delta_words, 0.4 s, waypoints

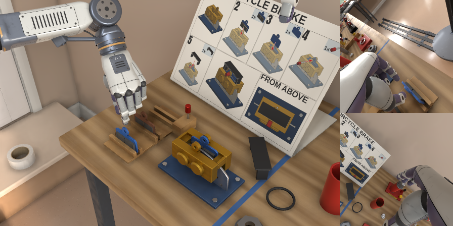R 177 235 503, 0 100 0, 68 0 74, 96, tips 15 -12 123, 21 106 124, 4 106 125, -13 107 122, -28 104 102. L -119 590 689, 1 100 -4, -43 4 90, 13, tips 15 -27 124, 16 -66 126, 6 -44 74, -10 -40 66, -22 -39 59. Camera 1554, -1 65 76, 100 2 0

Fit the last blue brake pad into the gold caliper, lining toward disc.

R right 0 L right 1 down 4 cw 29 close 1t500499500i500500500m500501500r500500500l500500500
